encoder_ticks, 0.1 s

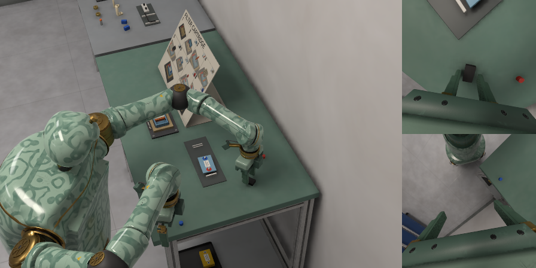R joints 132 21 -95 107 -95 106 -129, 410 -40 207, 0 0 -100, 0 100 0, 110. L joints 102 48 -95 79 123 -103 41, 586 334 30, 0 0 -100, 37 93 0, 37. Torso joints 244. Base. Camera 739 -895 1461, -18 69 -70, 98 21 -5
3555,2282,966,3264,971,3256,576,110,3213,2598,965,2946,3452,876,2514,37,244,0,0,2048

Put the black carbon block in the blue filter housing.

3555,2282,966,3264,971,3256,576,110,3202,2598,966,2947,3440,888,2510,37,244,0,0,2048
